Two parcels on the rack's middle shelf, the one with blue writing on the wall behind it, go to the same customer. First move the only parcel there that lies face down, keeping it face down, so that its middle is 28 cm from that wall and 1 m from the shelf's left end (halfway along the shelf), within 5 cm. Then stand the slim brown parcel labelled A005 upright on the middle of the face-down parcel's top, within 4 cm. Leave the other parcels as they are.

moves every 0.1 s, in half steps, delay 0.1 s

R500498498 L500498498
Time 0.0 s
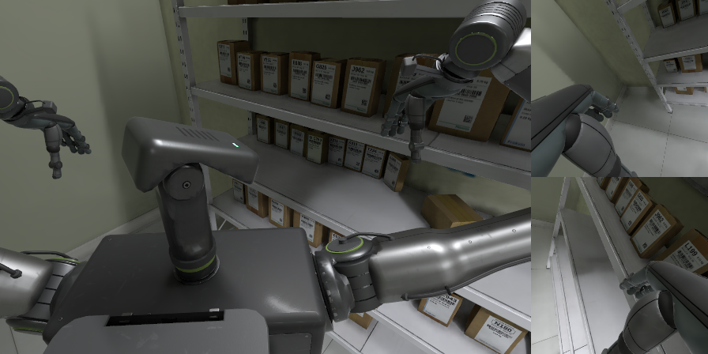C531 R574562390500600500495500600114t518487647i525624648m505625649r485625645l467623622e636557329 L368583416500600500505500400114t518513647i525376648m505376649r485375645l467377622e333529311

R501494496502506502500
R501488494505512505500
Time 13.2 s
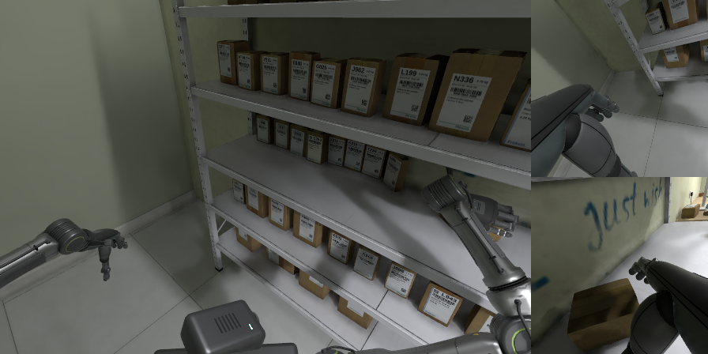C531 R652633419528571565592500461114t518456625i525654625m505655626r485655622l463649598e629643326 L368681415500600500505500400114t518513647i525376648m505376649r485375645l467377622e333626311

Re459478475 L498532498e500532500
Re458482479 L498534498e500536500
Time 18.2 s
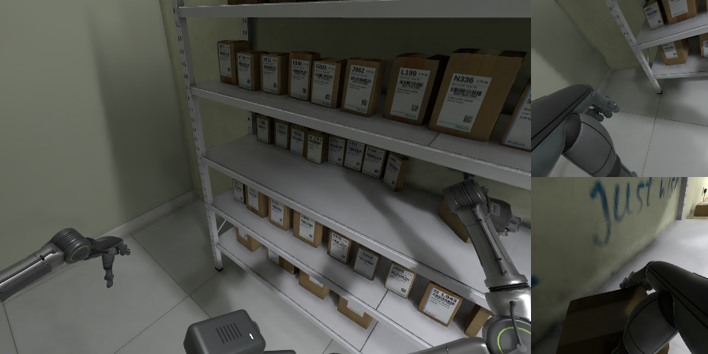C531 R667641425523574563594500465114t518486645i526624648m505629646r485636638l467622623e629650329 L368689415500600500505500400114t518513647i525376648m505376649r485375645l467377622e333634311

Rt500515504i499491503m500497502l500499501
hold
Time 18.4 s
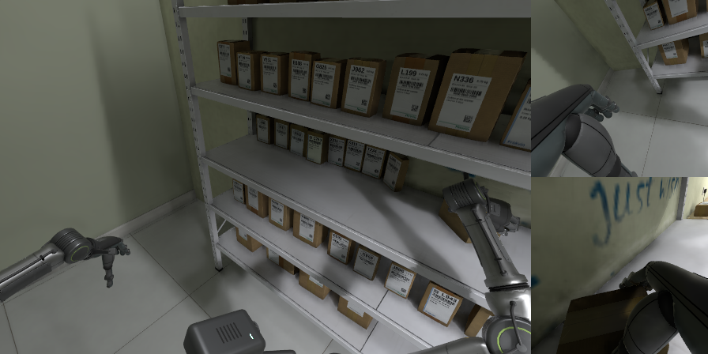C531 R667641425523574563594500465114t517487645i526624648m505627646r485636638l467622623e629650329 L368689415500600500505500400114t518513647i525376648m505376649r485375645l467377622e333634311

Rt501514503m500498501
Ri499489503
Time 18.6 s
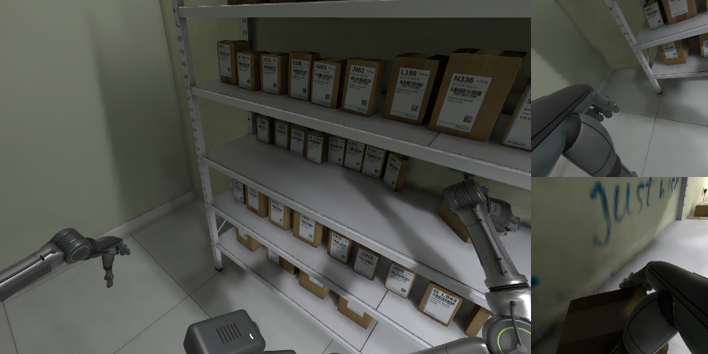C531 R667641424523574563594500465114t517487646i526624649m505626647r485636638l467619624e629650329 L368689415500600500505500400114t518513647i525376648m505376649r485375645l467377622e333634311

R500500498500500500500t501515503
R500498498
R500496498
R500494498
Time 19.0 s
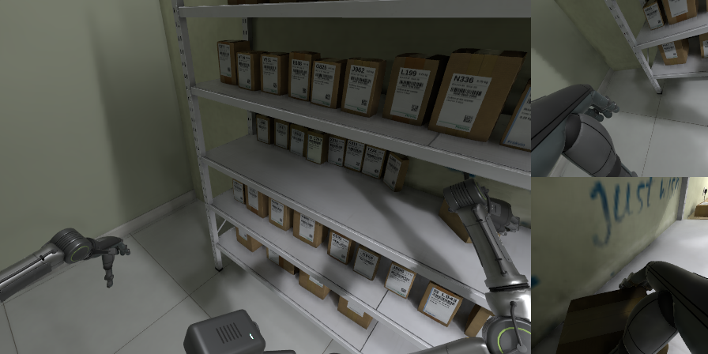C531 R667641424523575563594500466114t518487646i526623649m505626647r485636638l467619624e629649329 L368689415500600500505500400114t518513647i525376648m505376649r485375645l467377622e333634311

Rt501518504i498489502m500493502l500501500
Rt501520505i498486502l500498501
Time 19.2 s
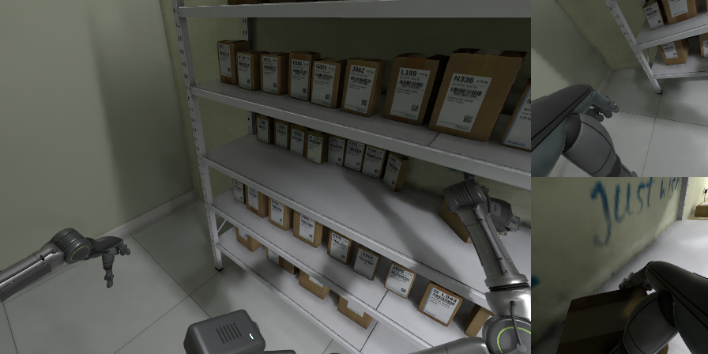C531 R667640425523575563594500466114t517488646i526622649m505625648r485636638l467619624e628649329 L368689416500600500505500400114t518513647i525376648m505376649r485375645l467377622e333634311

Rt501520505l500496502
Rt501521504i499488501m500495501l500495502
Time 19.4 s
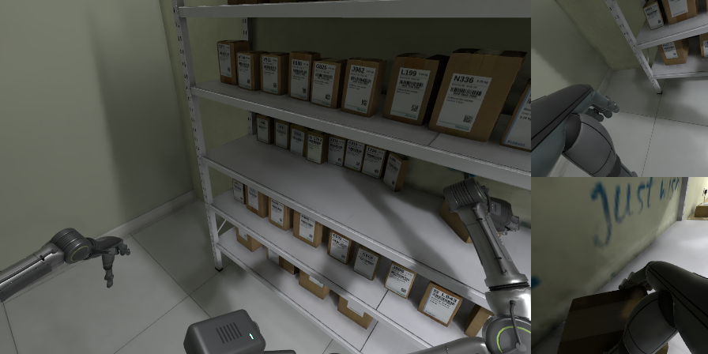C531 R667640424523575563594500466114t517489647i526619649m505622649r485636638l467619625e628649329 L368689415500600500505500400114t518513647i525376648m505376649r485375645l467377622e333634311

R495500497
R477500496500494500500
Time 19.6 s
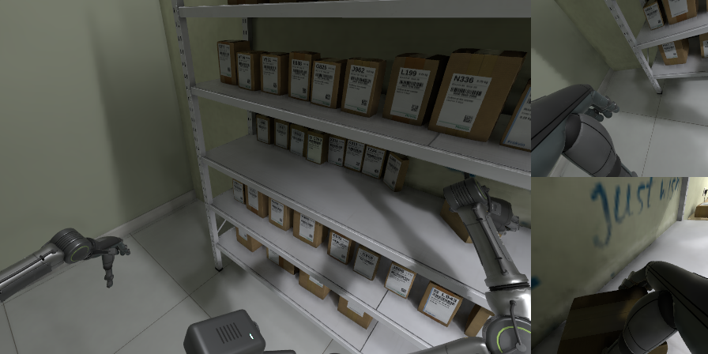C531 R667640424523575563594500466112t518490648i525617649m505622649r485636638l467616626e628649329 L368689415500600500505500400114t518513647i525376648m505376649r485375645l467377622e333634311

R452498492500488500500
R425498490502482500500t498518503m500494501
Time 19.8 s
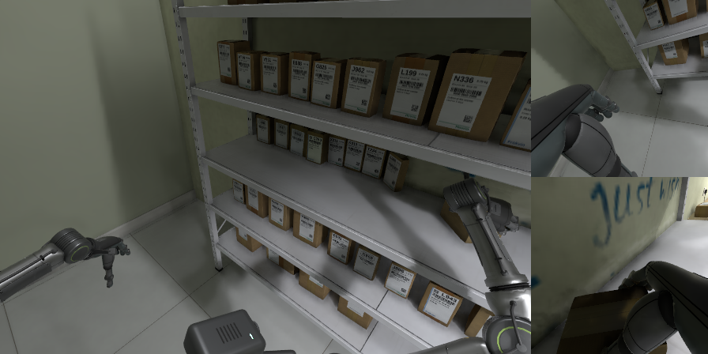C531 R666640424522575563594500466111t519491648i525618649m505622649r485636638l467615626e628649329 L368689416500600500505500400114t518513647i525376648m505376649r485375645l467377622e333634311

R407498490502478500500
R399500489500474500500
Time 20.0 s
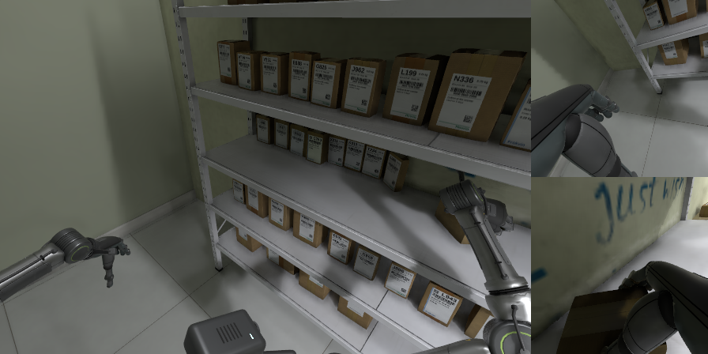C531 R658640423518574564596500472110t519492648i525617649m505622649r485636638l467615626e631653328 L368689415500600500505500400114t518513647i525376648m505376649r485375645l467377622e333634311

R395500490500472502500
R396500487500472502500
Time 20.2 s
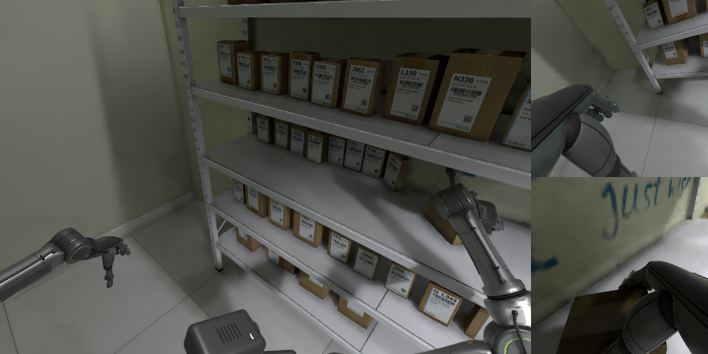C531 R651640423515574565598500478110t518491648i525617649m505622649r485636638l467615626e631654328 L368689415500600500505500400114t518513647i525376648m505376649r485375645l467377622e333634311

R397500489500472502500
R403500488500474500500
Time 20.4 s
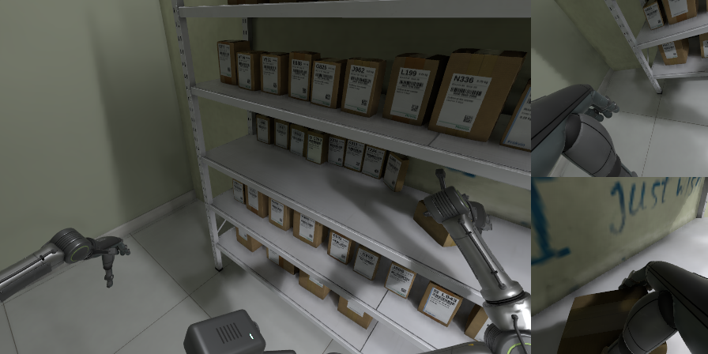C531 R640640422508574567599500488110t518492648i525617649m505622649r485636638l467615626e631654326 L368689415500600500505500400114t518513647i525376648m505376649r485375645l467377622e333634311

R409500489500476500500t498517503m500495501l501498501
R421500491500480502500
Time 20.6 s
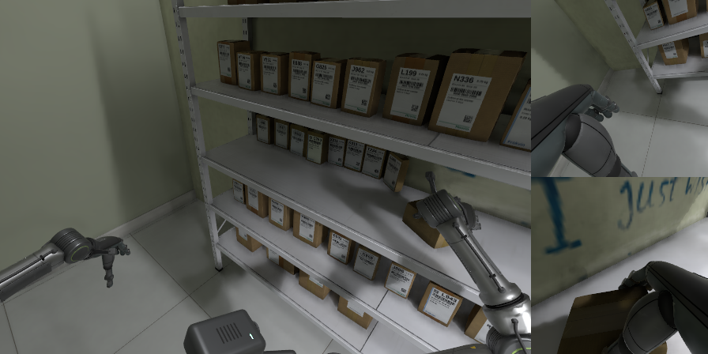C531 R633640421504574567600500494110t518492648i525617649m505622649r485636638l467615626e630653324 L368689415500600500505500400114t518513647i525376648m505376649r485375645l467377622e333634311

R434500491500482502500
R446500493500486502500
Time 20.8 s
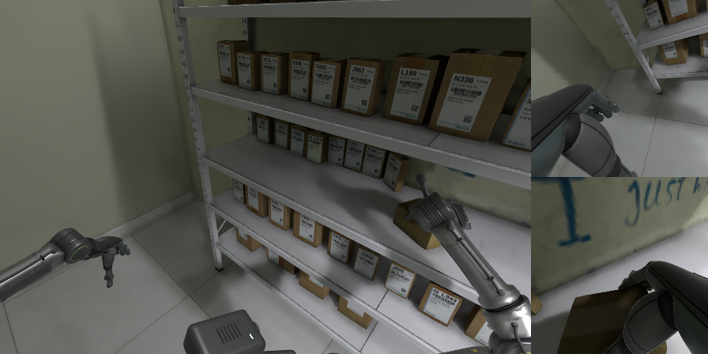C531 R626640420500574567600499500110t518492648i525617649m506622649r485636638l467615626e629650321 L368689415499600500505500400114t518513647i525376648m505376649r485375645l467377622e333634311

R459500495500490502500
R475502498500494502500
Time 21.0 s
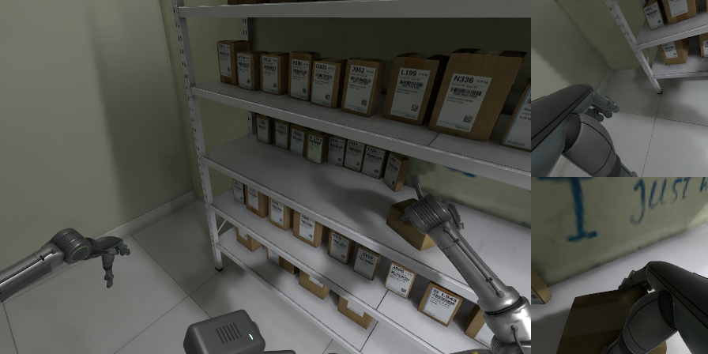C531 R619640420496574567600500506110t518492648i526617649m506622649r485636638l467615626e626647318 L368689415500600500505500400114t518513647i525376648m505376649r485375645l467377622e333634311

Rt498512502i499492501m499496500l502498501
Rt499504501i500497501m500499500l501500500
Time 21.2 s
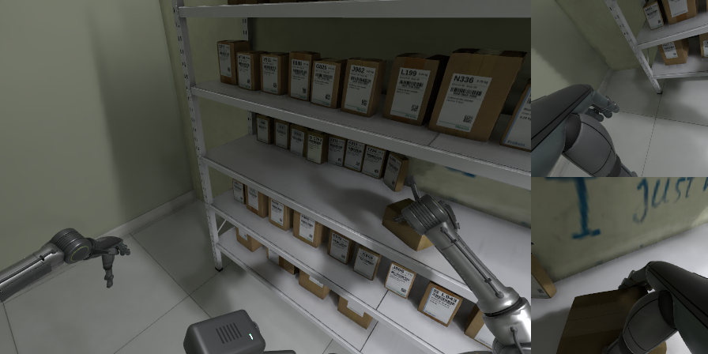C531 R617640419495575566600500507110t518492648i526617649m506622649r485636638l467615626e625647317 L368689415500600500505500400114t518513647i525376648m505376649r485375645l467377622e333634311

R500502498t500499500i500501500m500501500l500501500
Rr500501499
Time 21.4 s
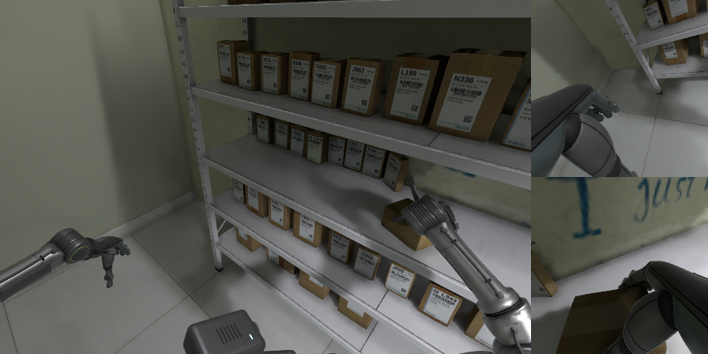C531 R617640419495575566600500507112t518491648i526619648m506623649r485636638l467615627e626647317 L368689415500600500505500400114t518513647i525376648m505376649r485375645l467377622e333634311

Ri499500500m500501500r500502499l500502499
Rt500499500r500502498
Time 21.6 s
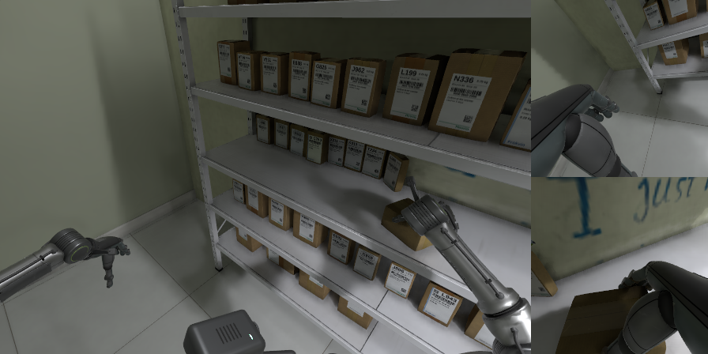C531 R617640419495575566600500508114t518490648i526620648m506624649r485636637l467616626e626647317 L368689415500600500505500400114t518513647i525376648m505376649r485375645l467377622e333634311

R500500500502500500500t500497499i499502501m500503500r500504497l500502499
Rt500493497i499503501m499507498r500507495l500504498
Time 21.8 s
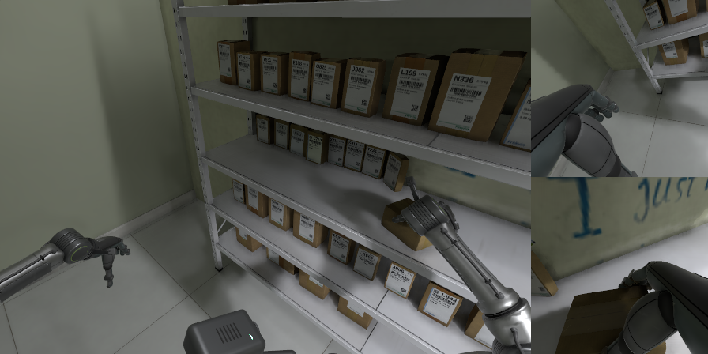C531 R617641419495575566600500508114t518489648i526621648m506625648r485638636l467617626e626648318 L368689415500600500505500400114t518513647i525376648m505376649r485375645l467377622e333634311

Rt499488494i498511496m499510495r500510493l500506497
Rt499488494i498514493m499510493r500509493l500508495
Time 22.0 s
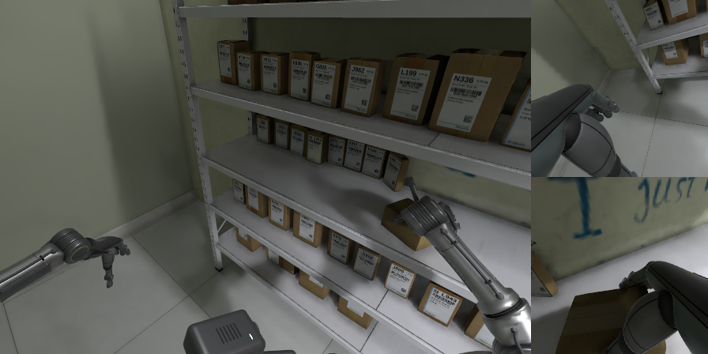C531 R617640419495574567600500508114t518486647i526626648m506627648r485641634l467618625e626648318 L368689415500600500505500400114t518513647i525376648m505376649r485375645l467377622e333634311

Rt500489494i497512492m499509493r500508492l500510494
R502500500500500502500t501490493i498519486m500509493r500508493l500513490
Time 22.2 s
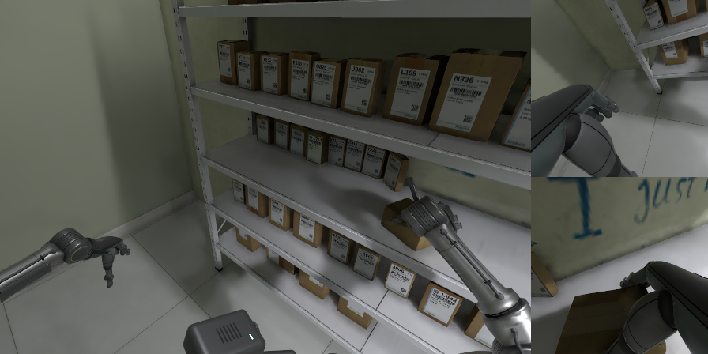C531 R617640419495574567600499508114t518478643i525630646m505634644r485648629l467623622e626648318 L368689415500600500505500400114t518513647i525376648m505376649r485375645l467377622e333634311

Rt502489493i500511490m500510492l499517486
Rt499491491i501509491m500511491l499513489
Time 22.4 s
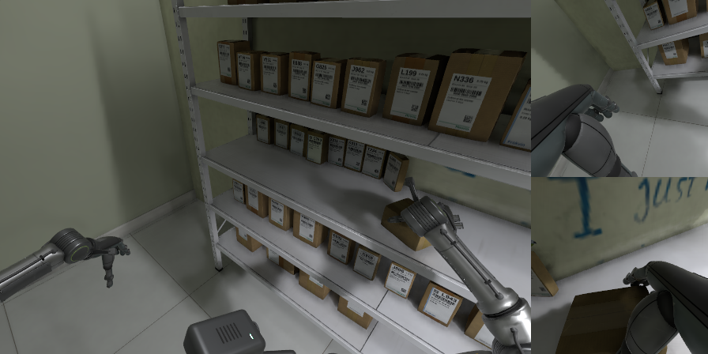C531 R617641419495574567600500508114t518472639i524639640m505640639r485652624l467628619e627648318 L368689415500600500505500400114t518513647i525376648m505376649r485375645l467377622e333634311

Rt499492492i501506493m500511490l497512488
Rt499490491i501508492m500508492l496512487
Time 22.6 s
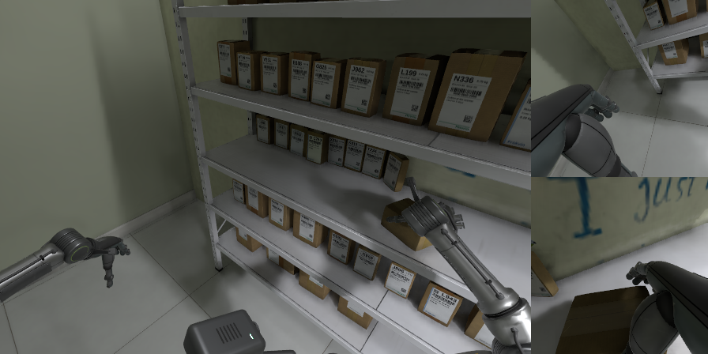C531 R617641419495574567600500508114t516468636i524647632m505649632r485655622l467639610e627648318 L368689415500600500505500400114t518513647i525376648m505376649r485375645l467377622e333634311

hold
Rt501497495l498506492
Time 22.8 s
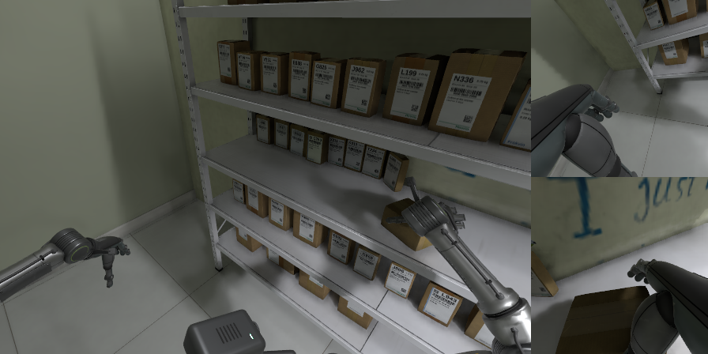C531 R617641419495574567600500508114t517460629i525651628m505653627r485655622l465643606e627648318 L368689415500600500505500400114t518513647i525376648m505376649r485375645l467377622e333634311

hold
Rt500499499
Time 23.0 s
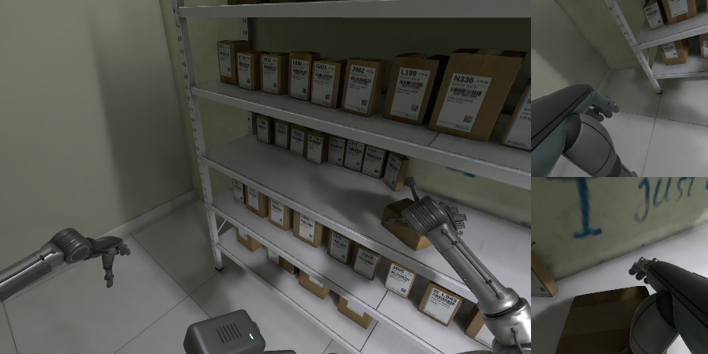C531 R617641419495574567600500508114t518457626i525654625m505655626r485655622l463648600e627648318 L368689415500600500505500400114t518513647i525376648m505376649r485375645l467377622e333634311

R504488489
R511474480502502500500
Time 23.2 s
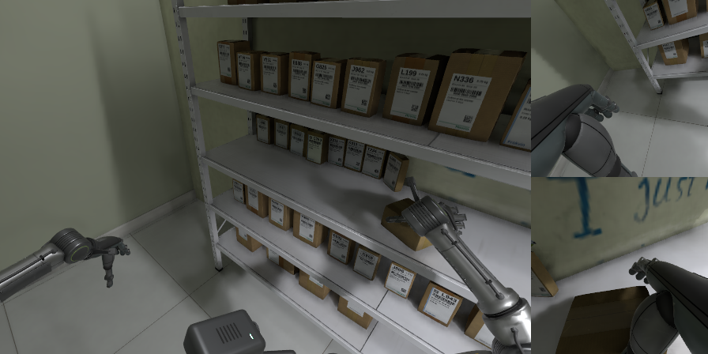C531 R617641419495574567600500508114t518457626i525655625m505655626r485655622l464647601e627648318 L368689415500600500505500400114t518513647i525376648m505376649r485375645l467377622e333634311

R515462493512502498500
R516456524524504496500t500501500i500499501m500499501r500498501l501498502
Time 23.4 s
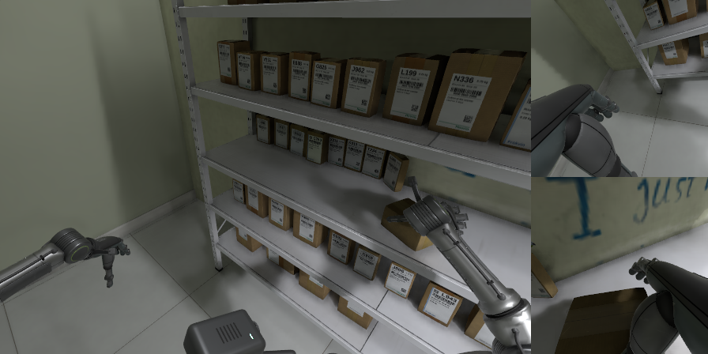C531 R619638418495574567600500507114t518456625i525655625m505655626r485655622l464647602e626648317 L368689416500600500505500400114t518513647i525376648m505376649r485375645l467377622e333634311

R519458564534502496500t500505503i500495504m500496504r500495505l502495506
R523460587536500496500t500507508i500492508m500492508r500492508l502494507
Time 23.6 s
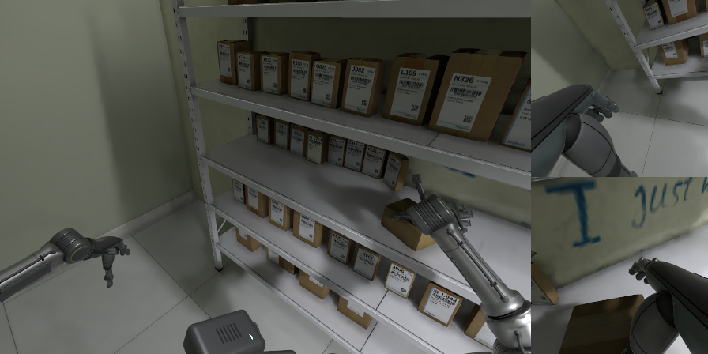C531 R620635419496570571600499507114t518456625i525654625m505655626r485655622l464646603e626648317 L368689415500600500505500400114t518513647i525376648m505376649r485375645l467377622e333634311

R530466602536498498500t500510509i500490509m500490509r500490509l501494506
R533472608534496498500t500511508i500489509m500489509r500489509l501492507
